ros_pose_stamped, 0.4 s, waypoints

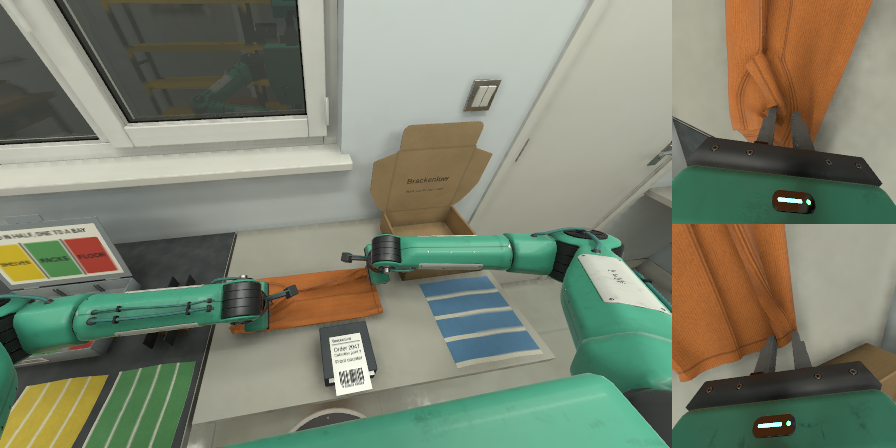R 542 -186 31, 38 0 -93, 93 -1 38, 22. L 460 136 36, 38 -1 -93, -93 1 -38, 22. Base. Camera 137 -13 646, 72 -11 -69, -15 -99 0
right_pose: {position: {x: 0.5422, y: -0.1859, z: 0.0314}, orientation: {x: 0.696, y: 0.691, z: 0.137, w: 0.137}}
right_gripper: {position: 0.0222}
left_pose: {position: {x: 0.4602, y: 0.1364, z: 0.0364}, orientation: {x: -0.692, y: 0.697, z: -0.138, w: 0.132}}
left_gripper: {position: 0.0224}
base: {forward: 0.0000, left: 0.0000, turn_left: 0.000}

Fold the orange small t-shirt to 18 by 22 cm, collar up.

right_pose: {position: {x: 0.5082, y: -0.1850, z: 0.0329}, orientation: {x: 0.705, y: 0.700, z: 0.079, w: 0.081}}
left_pose: {position: {x: 0.4249, y: 0.1365, z: 0.0374}, orientation: {x: -0.700, y: 0.706, z: -0.077, w: 0.075}}
